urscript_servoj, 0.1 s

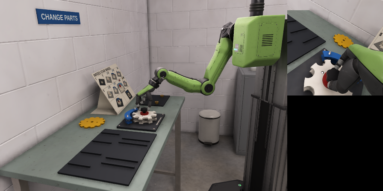R joints 23 -2 94 -78 17, 609 -126 82, 5 21 -98, 98 -22 0, 20, tips 15 22 124, 15 69 125, 7 45 63, -10 43 56. Torso joints 785. Base. Camera 798 1038 512, -16 -95 -29, -98 18 -5
servoj([0.3970, -0.0367, 1.6426, -1.3623, 0.2968])
rq_move(203)
set_thumb([0.015, 0.022, 0.124])
set_index([0.015, 0.069, 0.125])
set_middle([0.007, 0.045, 0.063])
set_ring([-0.010, 0.043, 0.056])
set_torso([0.785])
set_base([0.000, 0.000, 0.0000])

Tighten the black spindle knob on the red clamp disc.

servoj([0.3887, -0.0336, 1.6489, -1.3513, 0.3577])
rq_move(242)
set_thumb([0.027, 0.060, 0.109])
set_index([0.021, 0.036, 0.111])
set_middle([0.007, 0.044, 0.064])
set_base([0.000, 0.000, 0.0001])
